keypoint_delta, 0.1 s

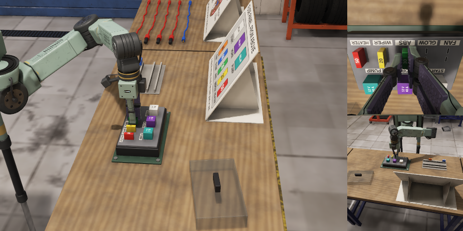R -141 803 1135, 1 100 0, 10 0 99, 8. Base. Camera 1757, -1 58 82, 100 2 0

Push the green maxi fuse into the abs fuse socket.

R501509500499500508497500492 B500500500
